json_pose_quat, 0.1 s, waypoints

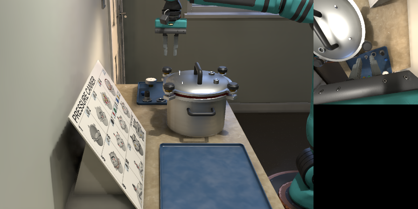R 653 -125 1100, 0 0 -100, 98 -18 0, 24. Camera 820 1115 1439, -9 -91 -40, -100 9 0
{"arm": {"position": [0.653, -0.125, 1.100], "rotation": [0.001, 0.767, 0.641, 0.002], "gripper": 0.024}}

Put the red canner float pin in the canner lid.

{"arm": {"position": [0.601, -0.206, 1.074], "rotation": [0.001, 0.643, 0.766, 0.000]}}
